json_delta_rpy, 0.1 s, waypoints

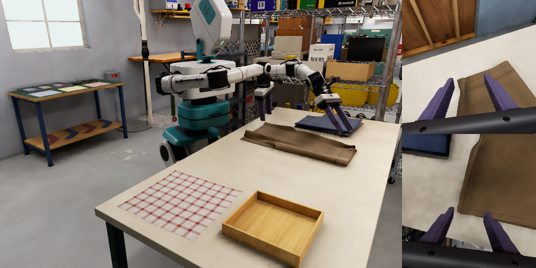R 305 213 71, -5 22 -97, 28 -93 -23, 65. L 717 241 99, 70 -9 -71, 0 -99 12, 65. Base. Camera 1287 -919 499, -76 55 -34, 59 81 -2

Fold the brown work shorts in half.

{"right": {"position": {"x": 5.0, "y": -12.3, "z": 17.6}, "rotation": {"roll": 0.5, "pitch": -0.9, "yaw": 2.9}}, "left": {"position": {"x": -17.2, "y": -8.3, "z": 13.3}, "rotation": {"roll": 1.7, "pitch": 0.8, "yaw": -4.6}}}
